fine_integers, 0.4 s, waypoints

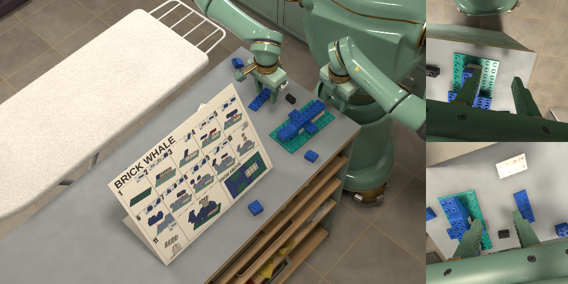R 460 -135 964, 1 0 -100, -27 -96 0, 48. L 358 42 923, -1 1 -100, 30 95 1, 48. Base. Camera 1298 337 2179, -42 -36 -83, -54 84 -8
46041,-13518,96361,-31079,4352,-88,4844,35828,4210,92286,-4817,-30922,-157,4844,0,0,0

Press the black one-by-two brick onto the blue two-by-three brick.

39423,-27103,94914,-31119,4362,50,4844,36197,-8589,91401,-5372,-30909,-81,4844,-6,-3,1
